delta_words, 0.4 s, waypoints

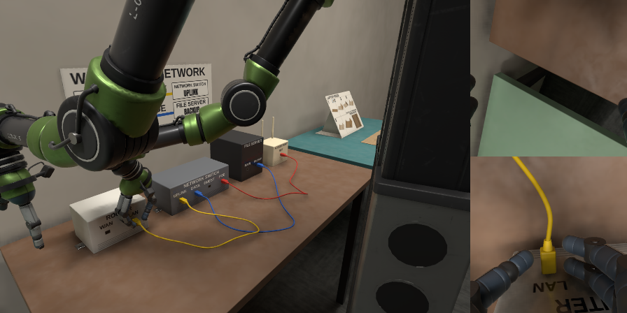R -279 448 695, -8 100 -1, -63 -6 -77, 26, tips 0 -22 146, 12 21 146, -12 21 146. L -491 365 541, -30 94 15, 84 34 -42, 126, tips 0 75 145, 12 -74 147, -12 -74 147. Base. Camera 514, 0 35 94, 100 0 0

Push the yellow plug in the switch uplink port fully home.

R right 31 up 36 away 6 tipaway 1 open 1t500500500i500500500m500500500 L right 0 B500500500
